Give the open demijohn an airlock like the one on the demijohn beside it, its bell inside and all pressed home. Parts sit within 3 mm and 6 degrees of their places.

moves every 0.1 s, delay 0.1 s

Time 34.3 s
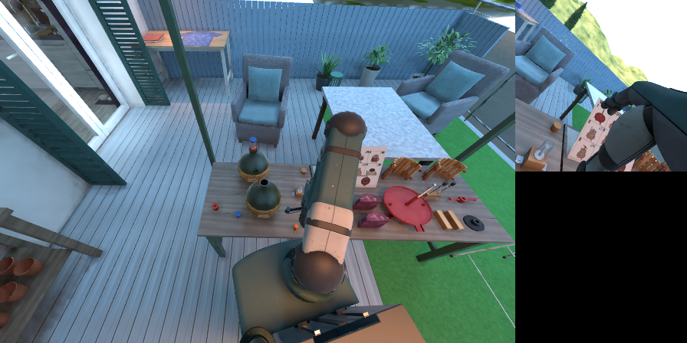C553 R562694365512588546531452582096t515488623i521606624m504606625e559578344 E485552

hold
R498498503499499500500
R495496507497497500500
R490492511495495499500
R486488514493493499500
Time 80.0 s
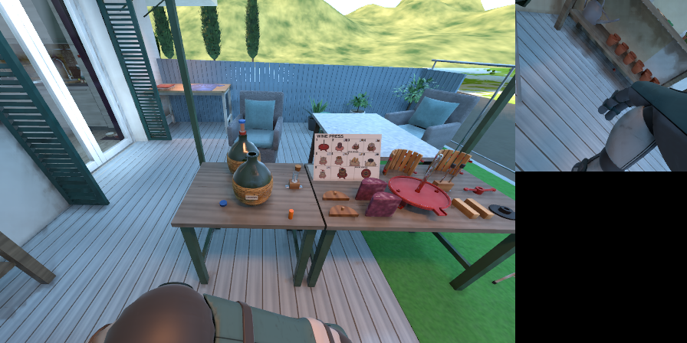C535 R400684251500600500400500491078t515500624i521593625m504593626e478559262 E485534

R501521500e500521500
R501524500e499523500
R500527500e497525500
R500525500e497524500
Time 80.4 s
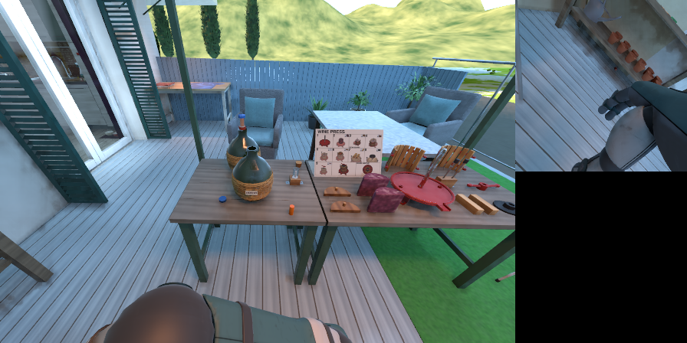C535 R400684250500600500400500491078t515500624i521593625m504593626e478559262 E485534

R500523500e498522500
R500520500e500520500
R500520500e501520500
R500520500e501521500
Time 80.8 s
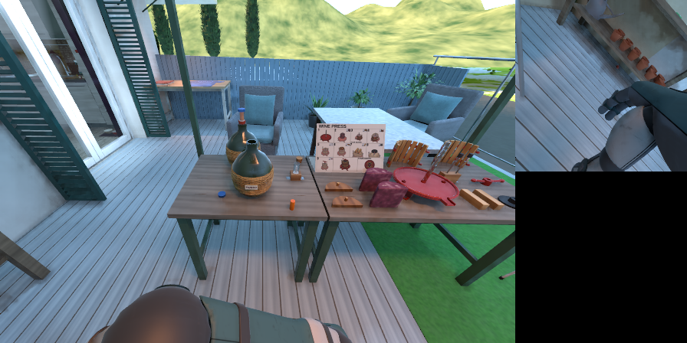C535 R400685250500600500400500491078t515500624i521593625m504593626e477560262 E485534

R501522500e500522500
R500522500e500522500
R500523500e499523500
R500521500e500522500
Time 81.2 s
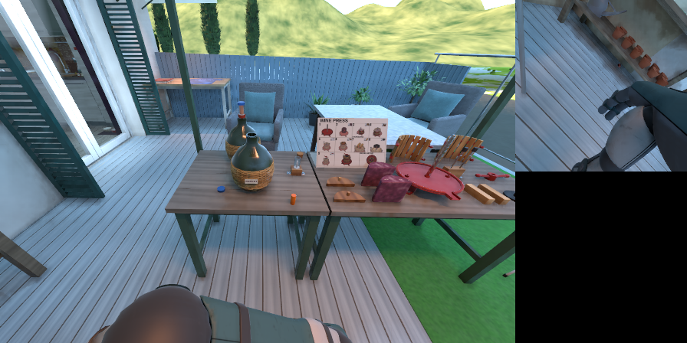C535 R400685250500600500400500491078t515500624i521593625m504593626e477560262 E485534

R500520500e501521500
R500521500e500522500
R500522500e500522500
R501523500e499522500
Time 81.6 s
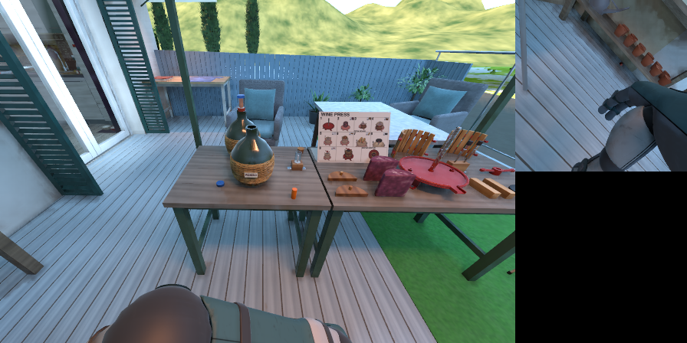C535 R400685250500600500400500491078t515500624i521593625m504593626e477560262 E485534

R501520500e500521500
R500520500e501520500
R500522501e500522500
R500522501e500522500
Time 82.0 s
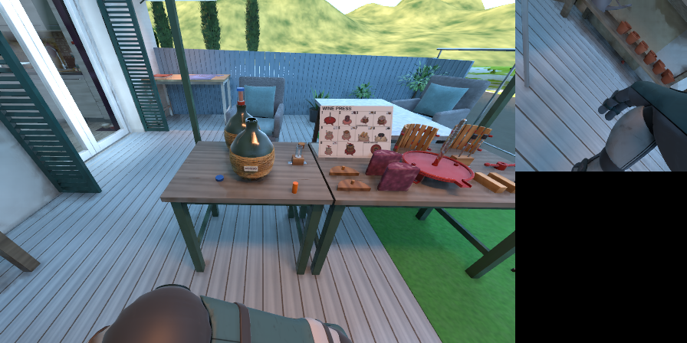C535 R400685250500600500400500491078t515500624i521593625m504593626e477559262 E485534

R500521500e500521500
R500520500e500521500
R500521500e500521500
R500522500e500522500
